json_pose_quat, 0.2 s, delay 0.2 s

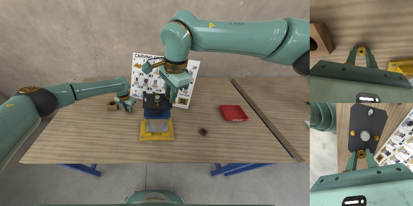R 452 -59 260, 0 0 -100, 90 43 0, 27. L 573 172 16, 0 0 -100, -35 -94 0, 27. Base. Head 0 48. Camera 164 0 545, 67 0 -74, 0 -100 0
{"right": {"position": [0.452, -0.059, 0.260], "rotation": [0.001, 0.534, 0.845, 0.001], "gripper": 0.027}, "left": {"position": [0.573, 0.172, 0.016], "rotation": [0.001, -0.984, 0.178, 0.002], "gripper": 0.027}, "base": [0.000, 0.000, 0.000], "head": [0.001, 0.839]}

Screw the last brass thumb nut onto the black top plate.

{"right": {"position": [0.453, -0.058, 0.260], "rotation": [0.000, 0.852, 0.523, -0.001], "gripper": 0.000}, "left": {"gripper": 0.000}}
